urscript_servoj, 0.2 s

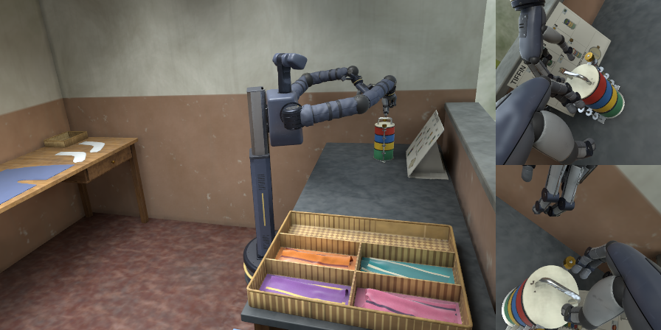R joints 96 0 -80 49 101 -67 -23, 632 118 1057, 1 0 -100, 33 94 0, 46, tips 15 16 124, 24 77 125, 6 77 126, -10 40 66, -21 39 59. L joints 114 61 -100 97 115 -64 -20, 538 243 1082, 0 0 -100, -57 82 0, 46, tips 15 -16 124, 23 -77 126, 6 -77 125, -10 -40 66, -21 -39 59. Torso joints 655. Base. Camera -106 -2141 1630, -4 94 -34, 100 1 -8
servoj([1.6716, -0.0026, -1.3954, 0.8525, 1.7705, -1.1649, -0.4017]) # right
rq_move(133) # right
set_thumb([0.015, 0.016, 0.124]) # right
set_index([0.024, 0.077, 0.125]) # right
set_middle([0.006, 0.077, 0.126]) # right
set_ring([-0.010, 0.040, 0.066]) # right
set_little([-0.021, 0.039, 0.059]) # right
servoj([1.9823, 1.0591, -1.7459, 1.6985, 2.0102, -1.1182, -0.3544]) # left
rq_move(133) # left
set_thumb([0.015, -0.016, 0.124]) # left
set_index([0.023, -0.077, 0.126]) # left
set_middle([0.006, -0.077, 0.125]) # left
set_ring([-0.010, -0.040, 0.066]) # left
set_little([-0.021, -0.039, 0.059]) # left
set_torso([0.655])
set_base([0.000, 0.000, 0.0000])

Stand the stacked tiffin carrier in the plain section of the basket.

servoj([1.6721, -0.0048, -1.3951, 0.8498, 1.7706, -1.1658, -0.4033]) # right
set_middle([0.006, 0.078, 0.125]) # right
servoj([1.9813, 1.0613, -1.7435, 1.7006, 2.0114, -1.1188, -0.3572]) # left
set_middle([0.006, -0.078, 0.125]) # left
set_base([0.000, 0.000, -0.0001])
